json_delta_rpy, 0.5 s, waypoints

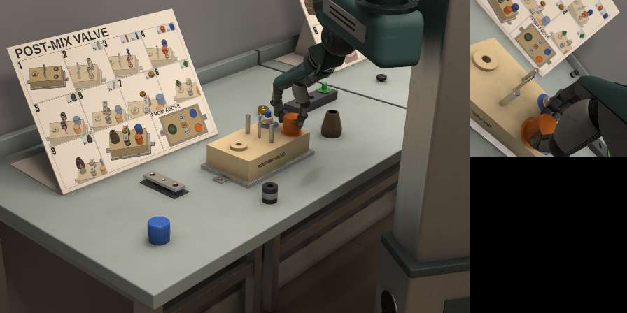R 374 161 90, 6 -9 -99, 83 55 1, 29, tips 17 26 124, 21 69 125, 4 71 124. Base. Camera -1076 645 731, 87 -22 -43, -24 -97 1

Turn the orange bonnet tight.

{"arm": {"position": {"x": 3.4, "y": -2.9, "z": 2.0}, "rotation": {"roll": 16.8, "pitch": 11.1, "yaw": -27.6}, "grip": 0.15, "thumb": {"thumb_x": 1.3, "thumb_y": 23.8, "thumb_z": -7.9}, "index": {"index_x": -0.9, "index_y": -15.2, "index_z": -5.0}, "middle": {"middle_x": 0.4, "middle_y": -7.1, "middle_z": -2.1}}, "base": {"forward": 0.2, "left": 0.0, "turn_left": 0.0}}
